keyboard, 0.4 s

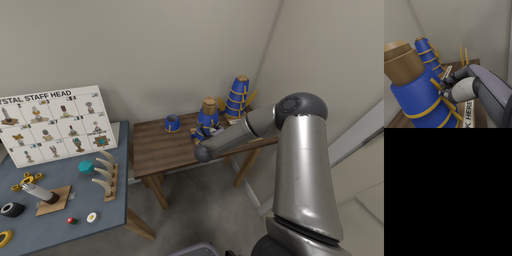R 101 477 470, -20 38 90, 98 1 21, 1, tips 12 30 104, 20 44 106, 5 45 105, -9 36 47. Base. Head -15 46. Camera 628, 0 72 69, 100 0 0

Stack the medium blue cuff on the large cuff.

> f2 x1
